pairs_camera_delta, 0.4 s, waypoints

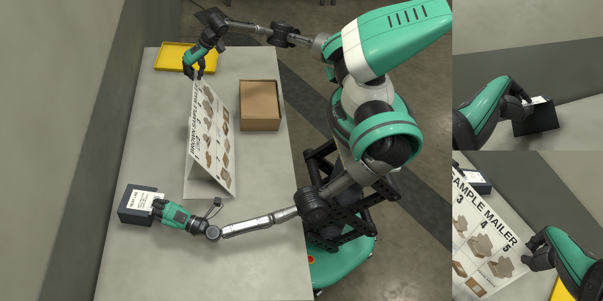R -113 -276 1462, 7 63 77, -96 25 -12, 0, tips 16 38 124, 21 54 126, 5 51 124, -12 48 121, -27 51 109. L -231 179 1315, -69 -14 71, 58 47 67, 0, tips 15 -37 124, 16 -56 125, 6 -43 74, -10 -40 66, -22 -39 60. Base. Camera 1208, 0 -63 -77

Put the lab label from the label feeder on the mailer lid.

R: position x=-1 y=+2 z=+2 rotation rx=+0.0 ry=-0.4 rz=+0.1 grip=+1 thumb thumb_x=-4 thumb_y=+19 thumb_z=-8 index index_x=-1 index_y=-14 index_z=-6 middle middle_x=-1 middle_y=-3 middle_z=-1 ring ring_x=+0 ring_y=-1 ring_z=-1 little little_x=-1 little_y=+0 little_z=+0 | L: position x=+2 y=+0 z=+0 thumb thumb_x=+2 thumb_y=-18 thumb_z=-6 index index_x=+3 index_y=+18 index_z=-6 middle middle_x=+0 middle_y=+0 middle_z=-1 ring ring_x=+0 ring_y=+0 ring_z=-2 little little_x=+1 little_y=+0 little_z=-1
